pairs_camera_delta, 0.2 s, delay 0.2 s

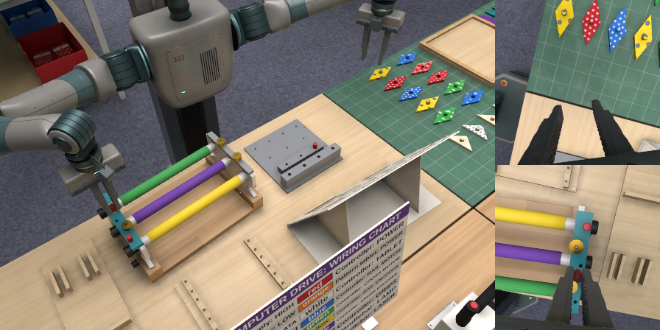R -330 101 1033, 6 65 76, -78 50 -37, 12. L 403 -346 1371, 6 64 76, 86 36 -37, 45. Base. Camera 1902, -6 -65 -76

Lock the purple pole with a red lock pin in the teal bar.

R: position x=-6 y=+6 z=+1 rotation rx=-0.1 ry=-0.1 rz=+0.1 grip=-12 | base forward=+0 left=+0 turn_left=+0.0
